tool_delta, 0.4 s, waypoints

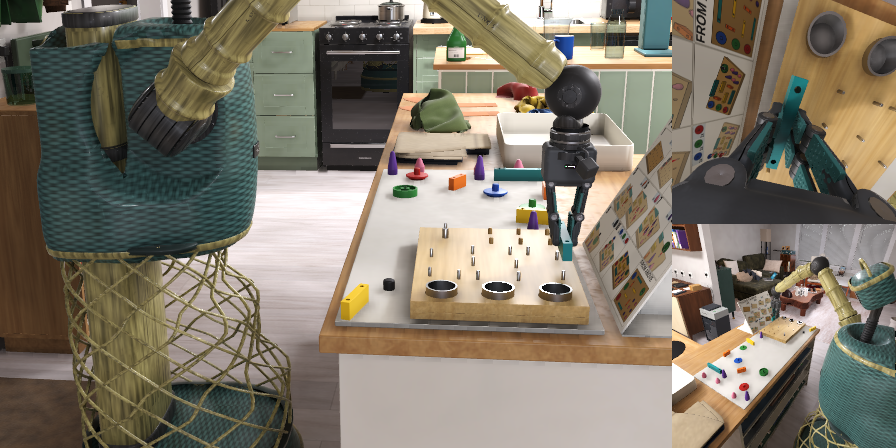R 369 452 1388, 0 100 0, -99 0 13, 14. Base. Camera 562, -1 30 95, 100 2 0

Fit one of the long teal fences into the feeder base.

R499500510500500500486 B500500500
